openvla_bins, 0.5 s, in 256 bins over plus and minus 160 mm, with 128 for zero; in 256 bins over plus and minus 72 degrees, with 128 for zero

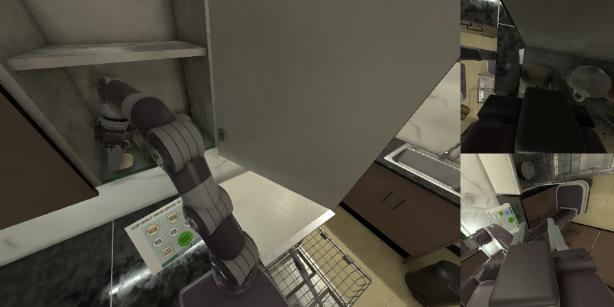R 504 638 195, -34 15 93, 35 94 -2, 42. L -382 21 506, -34 83 43, -49 -55 67, 62. Base. Head 60 40. Camera 1821, 0 -77 -64

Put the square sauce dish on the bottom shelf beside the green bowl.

128 128 128 128 128 128 114 123 127 138 128 128 128 141 128 128 128 128 128
